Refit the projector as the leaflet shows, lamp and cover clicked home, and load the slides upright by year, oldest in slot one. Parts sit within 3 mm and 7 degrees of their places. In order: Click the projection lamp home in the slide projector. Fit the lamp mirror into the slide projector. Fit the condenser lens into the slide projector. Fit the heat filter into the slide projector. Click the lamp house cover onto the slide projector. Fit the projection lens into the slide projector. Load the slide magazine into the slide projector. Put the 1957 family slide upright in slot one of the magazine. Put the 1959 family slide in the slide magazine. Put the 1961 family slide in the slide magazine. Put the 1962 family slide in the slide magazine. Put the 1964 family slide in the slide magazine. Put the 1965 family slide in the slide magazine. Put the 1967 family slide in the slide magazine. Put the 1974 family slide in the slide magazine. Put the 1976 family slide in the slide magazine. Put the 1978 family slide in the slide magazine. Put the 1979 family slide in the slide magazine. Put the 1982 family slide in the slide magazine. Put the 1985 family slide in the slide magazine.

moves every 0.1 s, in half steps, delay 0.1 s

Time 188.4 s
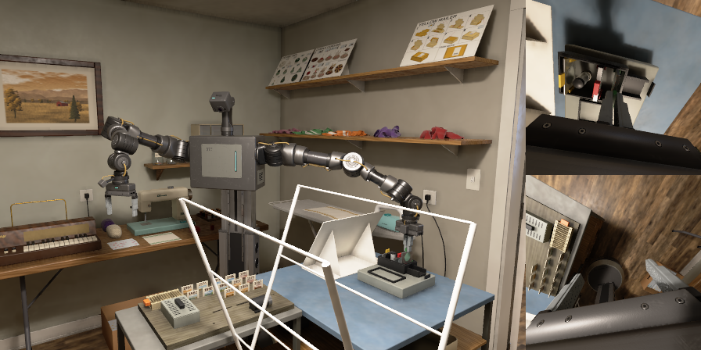C508 R355596624500600500404500527110e331509678 L660644652498600499557500418005e602550678

L498504499
L496504499503500495500
L498502501
L498502501501500498500
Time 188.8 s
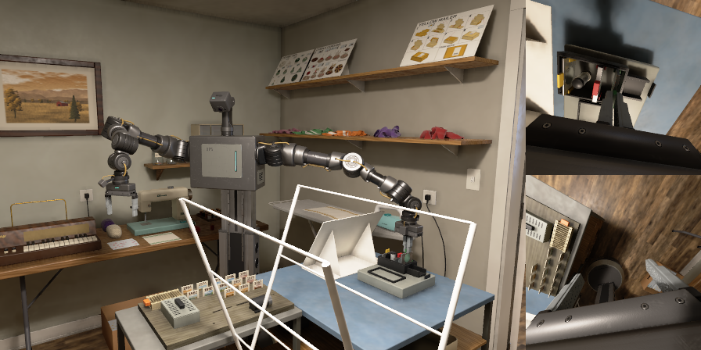C508 R355596624500600500404500527110e331509678 L660645652501600500557500418005e602549678

L498500501
hold
hold
hold
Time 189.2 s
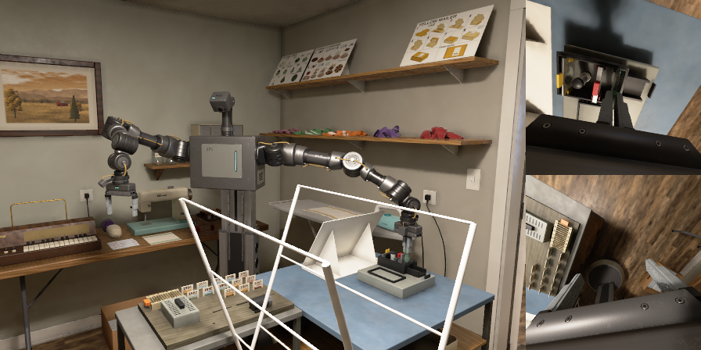C508 R355596624500600500404500527110e331509678 L659645652501600501557500418005e602549678

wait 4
L498508501
L498520501
L498526501
L498528501
